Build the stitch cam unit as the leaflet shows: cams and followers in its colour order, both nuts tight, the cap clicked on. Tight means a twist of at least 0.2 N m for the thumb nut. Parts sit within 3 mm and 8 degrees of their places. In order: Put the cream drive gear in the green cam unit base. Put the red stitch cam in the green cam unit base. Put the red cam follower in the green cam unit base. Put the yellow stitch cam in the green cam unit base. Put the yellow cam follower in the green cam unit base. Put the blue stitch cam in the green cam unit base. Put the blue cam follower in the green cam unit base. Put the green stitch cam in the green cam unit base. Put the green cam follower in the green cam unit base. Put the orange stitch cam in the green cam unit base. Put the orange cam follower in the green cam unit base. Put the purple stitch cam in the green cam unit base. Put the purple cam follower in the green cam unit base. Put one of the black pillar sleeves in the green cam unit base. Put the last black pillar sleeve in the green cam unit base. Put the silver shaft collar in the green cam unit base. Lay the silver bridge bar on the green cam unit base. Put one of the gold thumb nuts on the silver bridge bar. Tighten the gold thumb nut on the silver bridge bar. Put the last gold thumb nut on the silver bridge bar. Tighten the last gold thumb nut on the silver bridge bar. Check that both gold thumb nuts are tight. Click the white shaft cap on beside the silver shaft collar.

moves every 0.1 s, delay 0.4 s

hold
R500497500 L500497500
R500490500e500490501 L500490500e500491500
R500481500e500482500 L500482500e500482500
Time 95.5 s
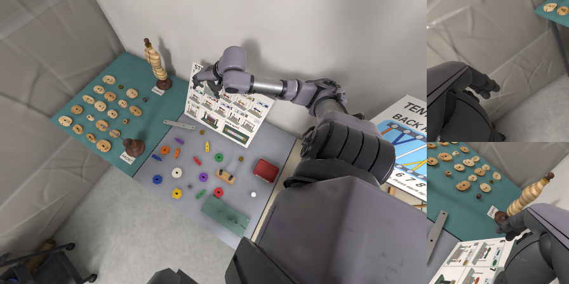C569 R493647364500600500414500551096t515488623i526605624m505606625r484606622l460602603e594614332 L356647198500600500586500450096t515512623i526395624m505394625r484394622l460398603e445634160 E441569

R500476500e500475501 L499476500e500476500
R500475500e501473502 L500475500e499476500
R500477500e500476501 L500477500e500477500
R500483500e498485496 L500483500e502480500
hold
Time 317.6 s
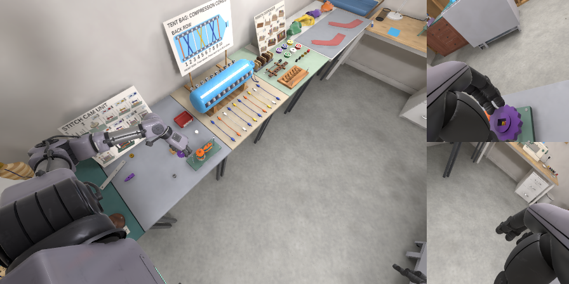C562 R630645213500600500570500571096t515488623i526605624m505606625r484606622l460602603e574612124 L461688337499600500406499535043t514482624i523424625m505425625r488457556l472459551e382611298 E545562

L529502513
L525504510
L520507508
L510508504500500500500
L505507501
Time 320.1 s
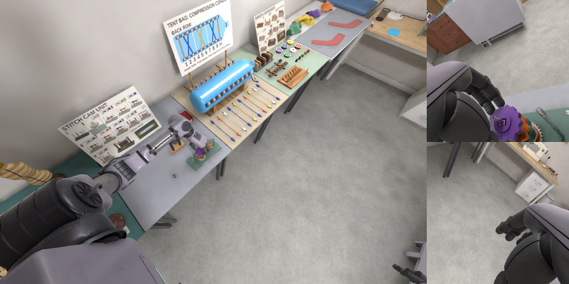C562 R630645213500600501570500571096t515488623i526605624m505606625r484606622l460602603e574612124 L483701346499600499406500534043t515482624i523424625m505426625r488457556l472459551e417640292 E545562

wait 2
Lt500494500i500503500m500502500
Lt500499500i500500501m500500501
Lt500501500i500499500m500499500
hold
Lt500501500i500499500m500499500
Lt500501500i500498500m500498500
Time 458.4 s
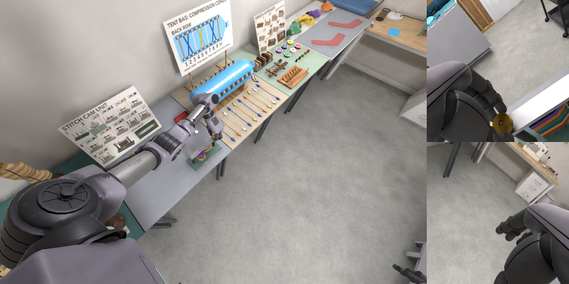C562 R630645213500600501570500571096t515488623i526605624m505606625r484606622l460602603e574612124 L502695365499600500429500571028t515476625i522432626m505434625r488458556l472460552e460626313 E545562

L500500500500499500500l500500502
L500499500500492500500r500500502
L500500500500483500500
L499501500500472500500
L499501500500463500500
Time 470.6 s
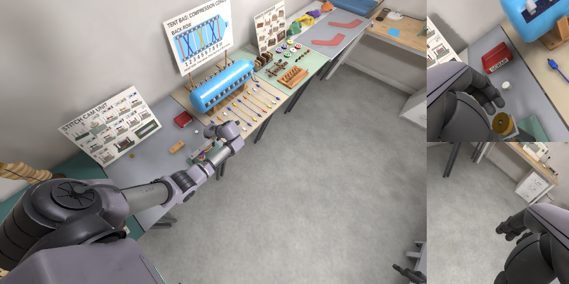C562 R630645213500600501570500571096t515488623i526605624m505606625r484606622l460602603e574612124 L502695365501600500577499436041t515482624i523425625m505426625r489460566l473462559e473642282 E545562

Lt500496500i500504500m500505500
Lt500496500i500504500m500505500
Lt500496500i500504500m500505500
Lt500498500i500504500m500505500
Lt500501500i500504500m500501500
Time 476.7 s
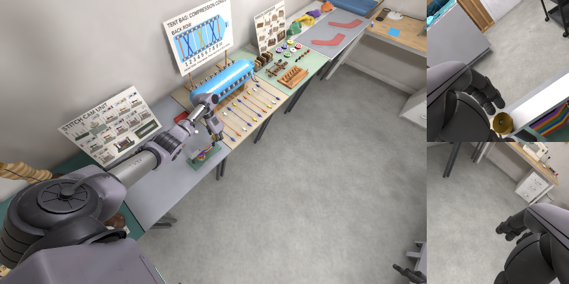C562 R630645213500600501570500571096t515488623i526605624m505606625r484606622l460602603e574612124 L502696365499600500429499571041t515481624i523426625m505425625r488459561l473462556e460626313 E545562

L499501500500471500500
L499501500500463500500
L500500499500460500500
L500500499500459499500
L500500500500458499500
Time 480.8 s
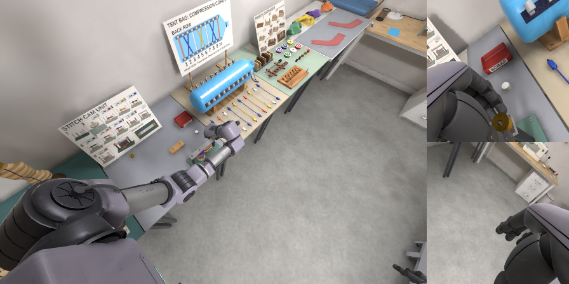C562 R630645213500600501570500571096t515488623i526605624m505606625r484606622l460602603e574612124 L502696365501600500577500436020t515472624i522436625m505437625r489460565l473462558e473642282 E545562

Lr500500497l500500498
hold
L500500500499501500500r500499497l500499498
L500500500499506500500
L500500500500513500500
L500500500500522500500r500499499l500499499
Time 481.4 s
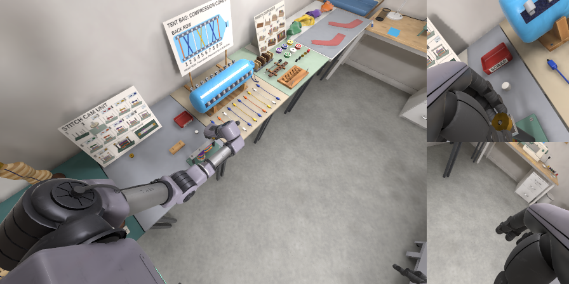C562 R630645213500600501570500571096t515488623i526605624m505606625r484606622l460602603e574612124 L502696365501600500576500436019t514471624i522437625m505438626r489460560l473462554e473642282 E545562

L500500500500528500500
L500500500500532499500
L500499500500533499500r500499499l500499499
L500499500500533500500
L500500500501533500500
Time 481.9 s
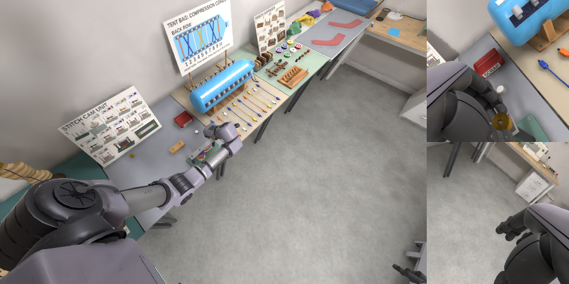C562 R630645213500600501570500571096t515488623i526605624m505606625r484606622l460602603e574612124 L502696365500600499560499420018t515471624i522437625m505438625r488458557l472461552e468645278 E545562

L500500500501532499500
L500500500500532499500
L500500500500533500500
L500500500500532500500
L500500500500532500500
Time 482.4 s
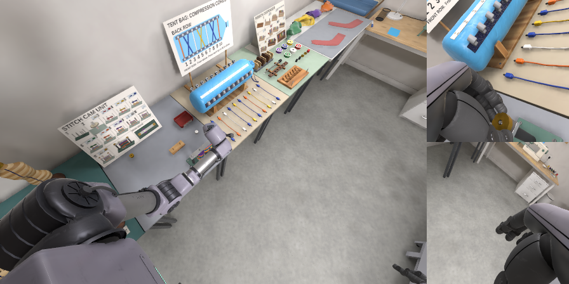C562 R630645213500600501570500571096t515488623i526605624m505606625r484606622l460602603e574612124 L502696365500600500507500400018t515471624i522437625m505438625r488457556l472460551e455649274 E545562

L500500501499533500500
L500500501499532500500
L500499501499532499500
L500499500500533499500
L500500500500533499500
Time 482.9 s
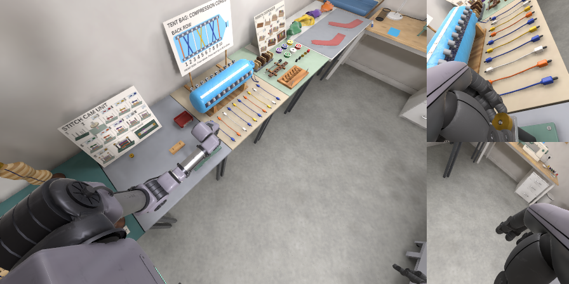C562 R630646213500600501570500571096t515488623i526605624m505606625r484606622l460602603e574612124 L502696365500600500451499413018t515471624i522437625m505438625r488457556l472460551e443649278 E545562

L500500500500532500500
L500499500499533500500
L500499500499532500500
L500499500499532500500
L500499500500532500500
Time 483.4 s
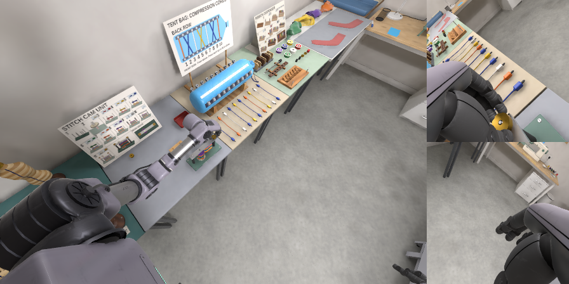C562 R630646213500600501570500571096t515488623i526605624m505606625r484606622l460602603e574612124 L502696365500600500415500448018t515471624i522437625m505439625r488457556l472460551e437646286 E545562

L500500500500533500500
L500500500500533500500
L500500500499533500500
L500500500499533500500
L500500500500531501500
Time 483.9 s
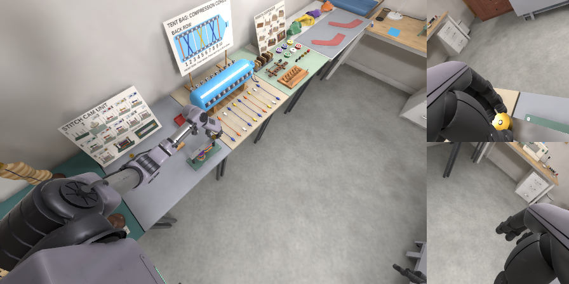C562 R630645213500600501570500571096t515488623i526605624m505606625r484606622l460602603e574612124 L502696365499600500400499509018t515471624i522437625m505439625r488457556l472460551e441639301 E545562

L500500500500526501500
L500500500500519501500
L500499500500510500500
hold
L500500500500501501500
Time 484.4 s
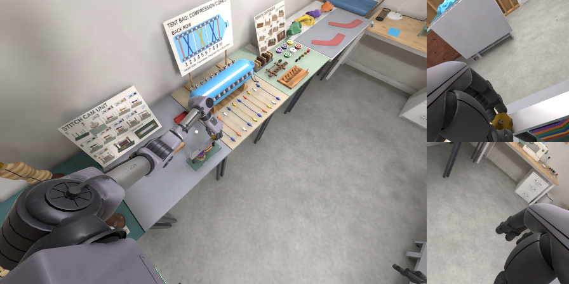C562 R630646213500600500570500571096t515488623i526605624m505606625r484606622l460602603e574612124 L502696365500600500418500557018t515471624i522437625m505439625r488457556l472460551e453631310 E545562

hold
hold
Lt500487496i500507498m500505497
Lt500496499i500502499m500502499
Lt500501500i500499500m500499500
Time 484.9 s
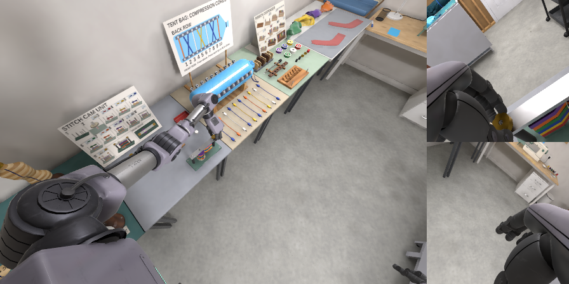C562 R630645213500600501570500571096t515488623i526605624m505606625r484606622l460602603e574612124 L502696365499600500429499571018t515471624i522437625m505439625r488457556l472460551e460626313 E545562

hold
Li500499500m500499500
Lt500501500i500499500m500499500
Lt500503500i500497500m500497500
Lt500507500i501494500m500491500r500501503l500501502
Lt500508500i501491500m500489500r500501505l500501504
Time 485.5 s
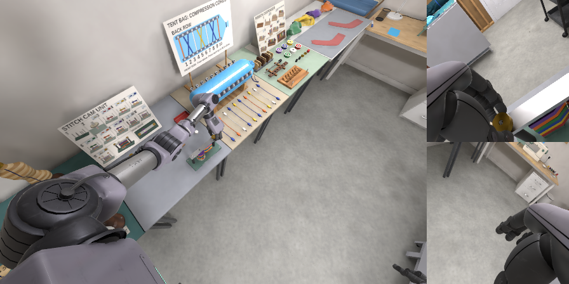C562 R630645213500600501570500571096t515488623i526605624m505606625r484606622l460602603e574612124 L502696365499600500429499571022t515473625i522435625m505437625r488457556l472460551e460626313 E545562

Li501494500r500501505l500501504
Lt500502500r500501506l500501505
Lr500501505l500501504
L500500500500498500500r500501504l500501504
L500500500500492500500
L500500500500483500500
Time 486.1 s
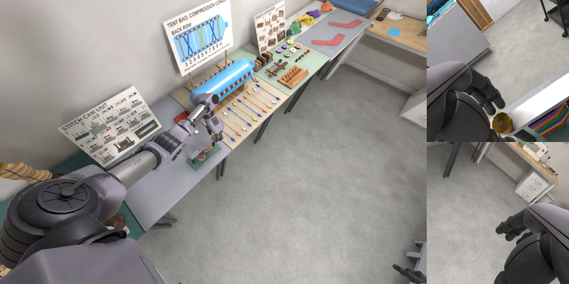C562 R630645213500600501570500571096t515488623i526605624m505606625r484606622l460602603e574612124 L502696365499600500429499571040t515481625i523426625m505425626r488458561l473461555e460626313 E545562

L499500500500472500500
L499500500500463499500
L500500500500459499500
L501500500500458499500
L501500500500458499500
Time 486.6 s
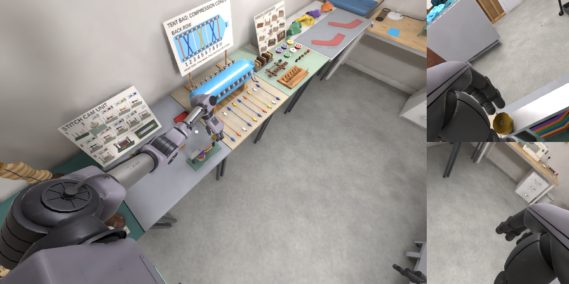C562 R630645213500600501570500571096t515488623i526605624m505606625r484606622l460602603e574612124 L502696365498600500419499559041t515481625i523426625m505425626r489460566l473462560e456629311 E545562

L500501499501458500500
L500500499501458500500
L500500500501458500500
L500500501501458500500
L501500500501458500500
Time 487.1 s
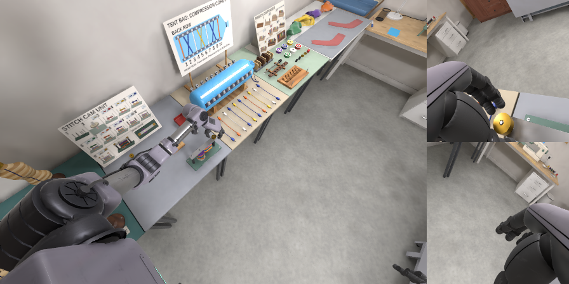C562 R630645213500600501570500571096t515488623i526605624m505606625r484606622l460602603e574612124 L502695365499600499400499491041t515481625i523426625m505425626r489460566l473462560e439640298 E545562

L501501500501458500500
L500501500501458500500
L500501500501459501500
L500500500500459501500
L501500500500459501500
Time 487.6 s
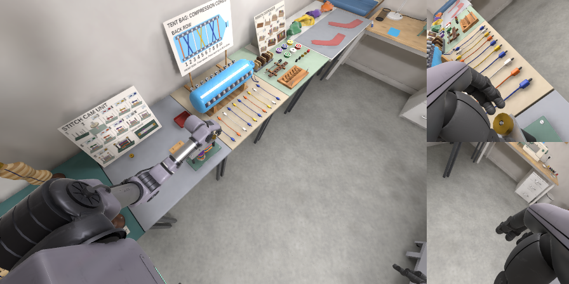C562 R630646213500600500570500571096t515488623i526605624m505606625r484606622l460602603e574612124 L502695365500600498438499421041t515481625i523426625m505425626r489460566l473462560e441649280 E545562

L501500500500458501500
L501501500500459501500
L501500500500458501500
L500499501500458502500
L500499500500460502500
